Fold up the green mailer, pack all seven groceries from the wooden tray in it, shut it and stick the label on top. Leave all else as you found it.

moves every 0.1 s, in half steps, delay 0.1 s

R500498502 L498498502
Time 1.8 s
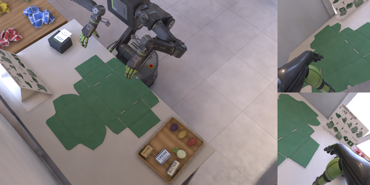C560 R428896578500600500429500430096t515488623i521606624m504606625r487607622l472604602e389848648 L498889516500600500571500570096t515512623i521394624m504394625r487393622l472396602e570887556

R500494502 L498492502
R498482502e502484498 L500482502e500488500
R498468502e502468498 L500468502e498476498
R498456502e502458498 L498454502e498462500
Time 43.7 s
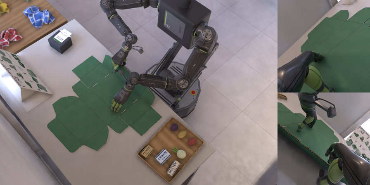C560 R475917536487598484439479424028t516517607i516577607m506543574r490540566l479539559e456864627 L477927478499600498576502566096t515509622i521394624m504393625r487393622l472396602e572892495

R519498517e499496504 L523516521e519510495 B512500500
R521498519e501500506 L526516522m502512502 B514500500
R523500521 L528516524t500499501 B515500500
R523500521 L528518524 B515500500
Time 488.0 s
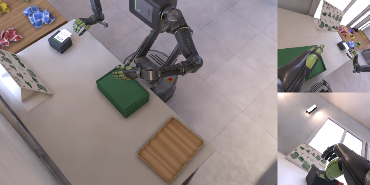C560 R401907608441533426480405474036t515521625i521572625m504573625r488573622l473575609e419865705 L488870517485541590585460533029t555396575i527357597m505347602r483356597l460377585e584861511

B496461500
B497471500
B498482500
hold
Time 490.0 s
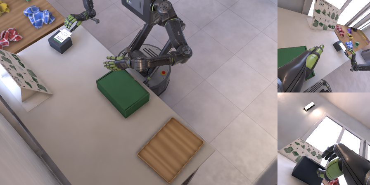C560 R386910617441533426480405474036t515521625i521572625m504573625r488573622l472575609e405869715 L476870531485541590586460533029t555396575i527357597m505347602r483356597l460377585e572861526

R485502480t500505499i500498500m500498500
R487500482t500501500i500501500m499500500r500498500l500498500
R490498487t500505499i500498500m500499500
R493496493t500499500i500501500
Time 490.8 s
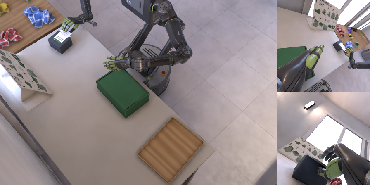C560 R382911611441533426480405474029t515526624i521570625m504570625r488570622l472572609e404871711 L476870531485541590586460533029t555396575i527357597m505347602r483356597l460377585e572861526

hold
Ri500496500m500495500r500495500l500495500
Rt500505500i500495500m500495500r500495500l500495500
Rt500505500m500495500r500495500l500495500
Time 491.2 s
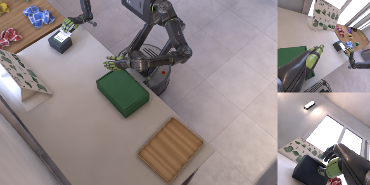C560 R382911611441533426480405474022t515528625i521566625m504565625r488565622l472567609e404871711 L476870531485541590586460533029t555396575i527357597m505347602r483356597l460377585e572861526

Ri500495500m500495500r500495500l500495500
Rt500505500i500495500m500495500r500495500l500495500
Rt500505500i500495500m500495500r500495500l500495500
Rt499505500i500495500m500495500r500495500l500495500
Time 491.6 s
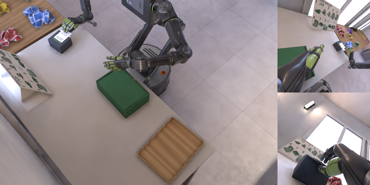C560 R382911611441533426480405474010t516534625i521560625m504559625r488559622l472561609e404871711 L476870531485541590586460533029t555396575i527357597m505347602r483356597l460377585e572861526

Rt499505500i500495500m500495500r500495500l501495500
Rt500505500i500495500m500495500r500495500l501495500
Rt500505500i500495500m500495500r500496500
Rt500503499i500499499m500499499r500496500l500496500
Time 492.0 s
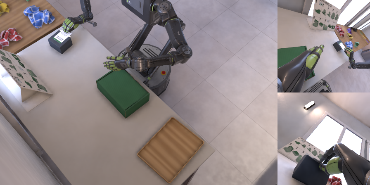C560 R382911611441533426480405474000t515539625i521554626m504554626r488553622l473555609e404871711 L476870531485541590586460533029t555396575i527357597m505347602r483356597l460377585e572861526

Rt501508497i500497498m500498498
Rt502513494i499495497m501497497r500498499
Rt502514495i499494498r500497498
Ri499493498m501495498l500499500
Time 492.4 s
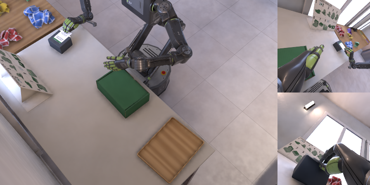C560 R382911611441532426480405474000t515541624i521553625m504554625r487552622l472551609e404871711 L476870531485541590586460533029t555396575i527357597m505347602r483356597l460377585e572861526

hold
hold
R503496504t501513495
R503492506
R505490507
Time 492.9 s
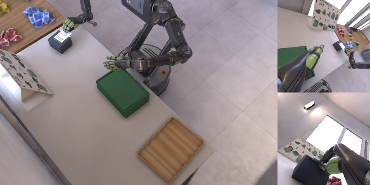C560 R382911611441533426480405474000t515541624i520553625m505553625r487552622l472551609e404871711 L476870531485541590586460533029t555396575i527357597m505347602r483356597l460377585e572861526

R508488511
R510484513
R510478511
R509474509
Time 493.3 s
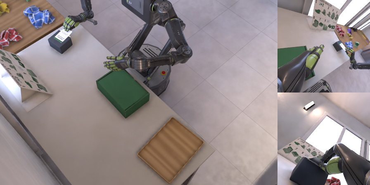C560 R383908613441533426480405474000t515542624i520553625m505553625r487550621l472551609e405870713 L476870531485541590586460533029t555396575i527357597m505347602r483356597l460377585e572861526

R509472509
R509468509
R508468511
R508470511
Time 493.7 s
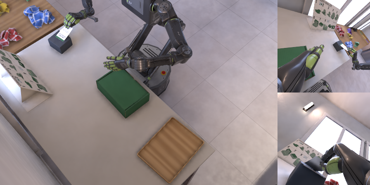C560 R385902615441533426480406474000t515542624i520553625m505553625r487549621l472551609e405867717 L476870531485541590586460533029t555396575i527357597m505347602r483356597l460377585e572861526

R507474509
R505484503
hold
hold
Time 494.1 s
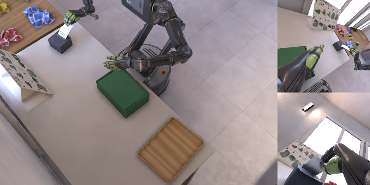C560 R386898616441533426480406474000t515542624i520553625m505553625r487549621l472551609e406864720 L476870531485541590586460533029t555396575i527357597m505347602r483356597l460377585e572861526

R500498502
R500494502
R502480498 L500502498492506503500
R504464489 L497508492487510508500
R510456476498502500500 L496512486481516511500
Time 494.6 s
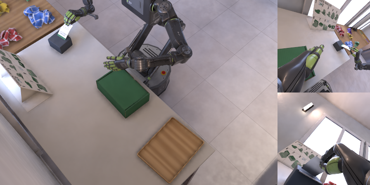C560 R386897616441533426480405474000t515542624i520553625m505553625r487549621l472551609e407863720 L476871531486543589586461532029t555396575i527357597m505347602r483356597l460377585e572861526

R517452465e487498480 L495516483476520514500
R525462456500502500500 L493518483474520516500
R533474450500504502500t501511496i500493497 L493520483474520516500
R540484447498506502500 L495518483474520514500
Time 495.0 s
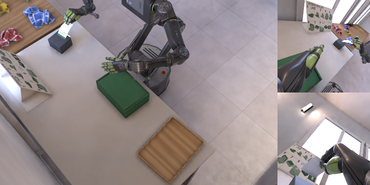C560 R389888609440532427480405475000t515542624i520553625m505553625r487549621l472551609e404863716 L475875527493556583593475525029t555396575i527357597m505347602r483356597l460377585e567863525

R540490445 L496518484474520514500
R540492443498504500500 L496518484474520514500
R538492444498506500500e488534423 L498518484474520516500
R540492445e492530422 L498518484474520516500
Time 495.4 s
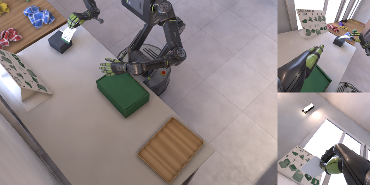C560 R397885596437531429480405477000t515542624i521553625m505553625r487549621l472551609e400871703 L474880522498570571598489514029t555396575i527357597m505347602r483356597l460377585e563864524

R542492447500504502500e496532424 L496518484474520514500
R543494451500504502500e502534423 L496520484474520514500
R543496451498504502500e508532424 L494518485474520516500
R545496452498504502500e514532423 L494518485474520514500
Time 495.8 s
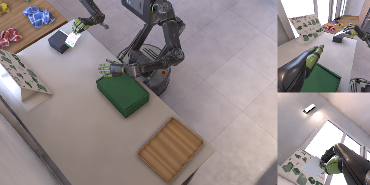C560 R406884585434530431479405478000t515542624i521553625m505553625r487549621l472551609e400878686 L473885518499583556600502499029t555396575i527357597m505347602r483356597l460377585e561866524

R549498452498504500500e518532422 L496520484474520514500
R551498454498504500500e522532422 L496520484474520514500
R554498455498504500500e529530425 L496518484474520516500
R554500457500504500500e531526428 L496518486474520516500
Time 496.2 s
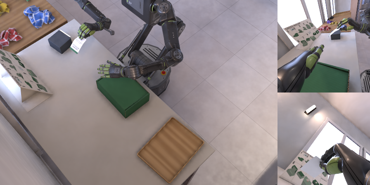C560 R416884574432529433479404480000t515542624i521553625m505553625r487549621l472551609e404885669 L472890513497592540598511483029t555396575i527357597m505347602r483356597l460377585e559867524

R552498457500504502500e536522430 L498520486474520514500
R552500457498504502500e538522431 L498522486474520514500
R554502457498504500500e542520433 L496520486476520514500
R554500457500504500500e549524440 L496514490481516511500
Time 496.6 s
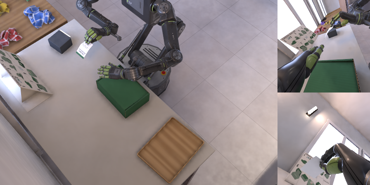C560 R428884564429528435480404481000t515542624i521553625m505553625r487549621l472551609e411890654 L471895509491597522592517465029t555396575i527357597m505347602r483356597l460377585e559868525

R550496460e555532453 L497506494487510508500
R538498470498502500500e545528467 L500502498
R526498482
R513498492
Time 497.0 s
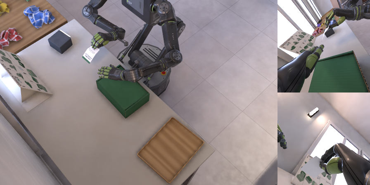C560 R438885555428528437479404482000t515542624i521553625m505553625r487549621l472551609e422896643 L470898506486598514588519456029t555396575i527357597m505347602r483356597l460377585e558870525

R502498500500500500500
hold
hold
hold
hold
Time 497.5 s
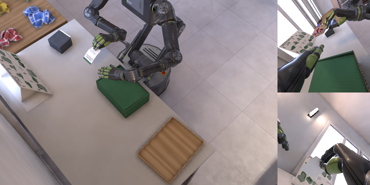C560 R439885554427528437479404482000t515542624i521553625m505553625r487549621l472551609e423897642 L470898506486598514588519456029t555396575i527357597m505347602r483356597l460377585e558870525

B500502500
B500509500
R502498502 B501519500
B501529500
L505500495500500500500 B502538500
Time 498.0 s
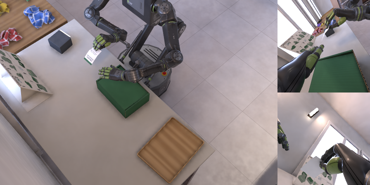C560 R441884552428527437479404482000t515542624i521553625m505553625r487549621l472551609e426897639 L472897505486598513588518456029t555396575i527357597m505347602r483356597l460377585e561870522

B502545500
Rt502510496 B502551500
B502555500
L501498504 B502558500
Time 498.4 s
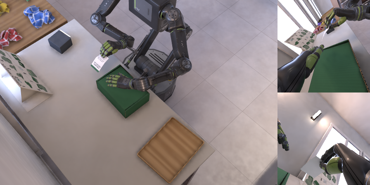C560 R455885537427528437479404482000t515542624i521553625m505553625r487549621l472551609e439897625 L485898490487598513588518456029t555396575i527357597m505347602r483356597l460377585e573869508

B502558500
B502557500
B502554500
B502550500
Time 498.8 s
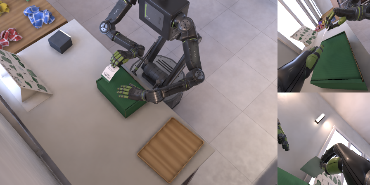C560 R472885518427527437479404482000t515542624i521553625m505553625r487549621l472551609e455897606 L502898471486598514588518456029t555396575i527357597m505347602r483356597l460377585e590870489

B502543500
B501536500
B501527500
B501517500
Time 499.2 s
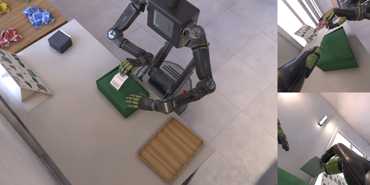C560 R484885503427528437479404482000t515542624i521553625m505553625r487549621l472551609e468897592 L515898456486598514588518456029t555396575i527357597m505347602r483356597l460377585e603870475

B500507500
hold
hold
hold
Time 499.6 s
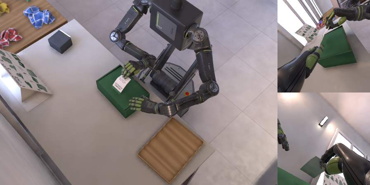C560 R487885501427528437479404482000t515542624i521553625m505553625r487549621l472551609e471897589 L518898453486598513588518456029t555396575i527357597m505347602r483356597l460377585e606870472

hold
hold
hold
hold
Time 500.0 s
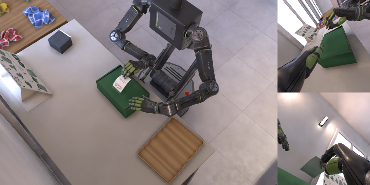C560 R487885500427528437479404482000t515542624i521553625m505553625r487549621l472551609e471897588 L518898453486598514588518456029t555396575i527357597m505347602r483356597l460377585e606870472

hold
R500502502
R502508500500502500500
R502514500500504500500
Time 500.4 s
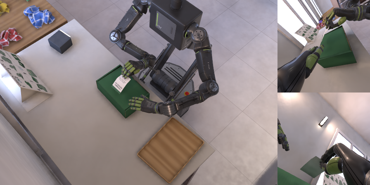C560 R487885501427527437479404482000t515542624i521553625m505553625r487549621l472551609e471897589 L518898453486598513588518456029t555396575i527357597m505347602r483356597l460377585e606870472

R502518502500506500500e519520503
R501518504e521524507
R501518504500504500500e519522507 L499498504
R500518502 L494498515502502498500
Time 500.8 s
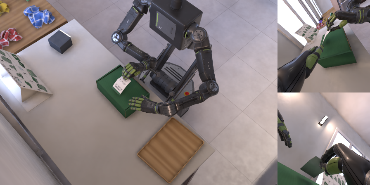C560 R488889500425528439479404482000t515542624i521553625m505553625r487549621l472551609e475900589 L518898453486598513588518456029t555396575i527357597m505347602r483356597l460377585e606870472

R502520502500502500500 L486500526503504495500
R503518504500502498500 L479502536505506495500
R505516507502500498500 L476504542507506493500
R507516509503500495500 L475502546509506493500
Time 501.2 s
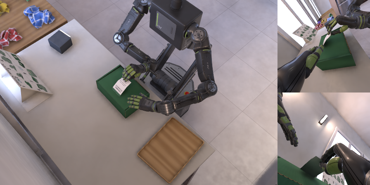C560 R488893500424528441478404483000t515542624i521553625m505553625r487549621l472551609e477903590 L515899458489598516587517454029t555396575i527357597m505347602r483356597l460377585e603870472

R507514509503500495500 L473502547507506493500
R505514509505500493500 L473508545505506495500
R504516510505500493500 L473512545505504495500
R503516508507500491500 L470516543504502497500
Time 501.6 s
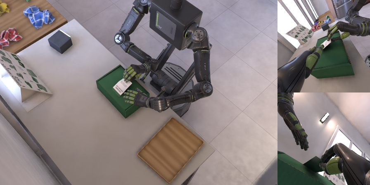C560 R489897502426533442474405480000t515542624i521553625m505553625r487549621l472551609e478905591 L509900467495597522586515451029t555396575i527357597m505347602r483356597l460377585e597872472

R505514505508500489500 L468516541502502500500
R505508503507500491500 L470518541
R502504502505500493500 L472520539
R500502502 L478518530500500500500e486506504
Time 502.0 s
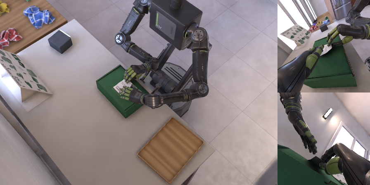C560 R490901503428541444468409475000t515542624i521553625m505553625r487549621l472551609e480906592 L503904476497597524585515450029t555396575i527357597m505347602r483356597l460377585e592875473

L485512519
L493504509
hold
hold
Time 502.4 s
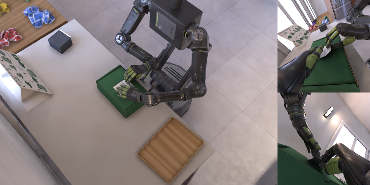C560 R490901503429542444467409474000t515542624i521553625m505553625r487549621l472551609e480906592 L499908480497597524585515450029t555396575i527357597m505347602r483356597l460377585e590876474

L500496502
hold
hold
R498496502
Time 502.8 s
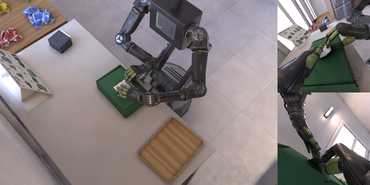C560 R490901503429542444467409474000t515542624i521553625m505553625r487549621l472551609e480906592 L499907480497597524585515450029t555396575i527357597m505347602r483356597l460377585e591876474

hold
R499498504
hold
hold
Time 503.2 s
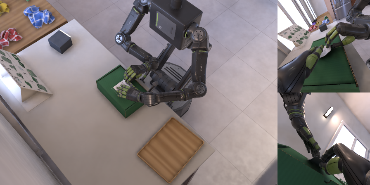C560 R490901503429542444467409474000t515542624i521553625m505553625r487549621l472551609e480906592 L499907480497597524585515450029t555396575i527357597m505347602r483356597l460377585e590876474

hold
L499506506
L495516509
L495520509
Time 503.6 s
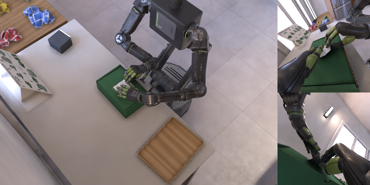C560 R490901503429542444467409474000t515542624i521553625m505553625r487549621l472551609e480906593 L499909481497597524585515450029t555396575i527357597m505347602r483356597l460377585e591877474

L497516507
L499512504
L501510504
L500508502
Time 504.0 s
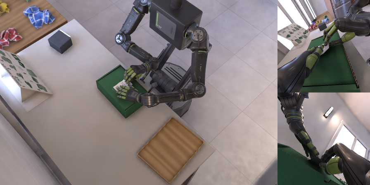C560 R490901503429542444467409474000t515542624i521553625m505553625r487549621l472551609e480906593 L498912481497597524585515450029t555396575i527357597m505347602r483355597l460377585e590878475

Rt501507498i500495498m500497499 L500504502r500501502
R500496502t500502499i500498499m500499499 Lr499501502
R500494502t500499500i500501500m500501500r500501500l500501500 Lr499501502
Rt500497500i500504500m500503500r500504500l500504500
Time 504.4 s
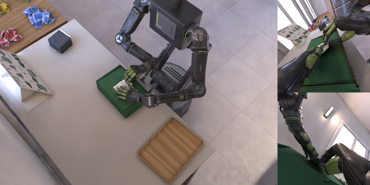C560 R490901503429542444467409474000t515541624i521553625m505553625r487549621l472551609e480906593 L499913481496597524585516450029t555396575i527357597m505347601r483354596l460377585e590879475

Rt500495500i500506500m500505500r500506500l500506500 Lm499501501
R503496506t500492500i500507500m500507500r500509500l500511500
R507496509t500492500r500509501
R514496514t500494500l500507500 L500500502m499501502
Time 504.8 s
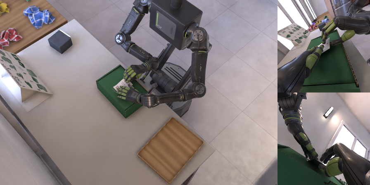C560 R490901503429542444467409474010t515534624i521559625m505559625r487556620l472559609e480906592 L498913481496597524585516450029t555396575i527357597m505347602r483354596l460377585e590879475

R521496519t500496500 Lr498502502
R526492522t499498500e520520511
R526490522e522524513 L500500502m499501501r498503503
R526486524t499501500e525522514 Lm499500500
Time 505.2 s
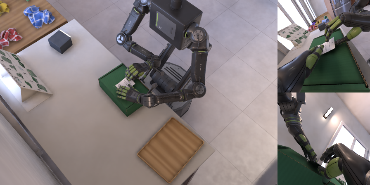C560 R494900506429543444467410474017t516529624i521561625m505561625r487561621l472564609e482908594 L498913481496597525585516450030t555396575i527357597m505346602r483354596l460377585e590879475

R526484522t499502500e526522514 Lr497503504
R514488514e518514509 Lm499501501
R503496506t500502500 Lm500501501
Rt500502500 Lm500501500r497504504
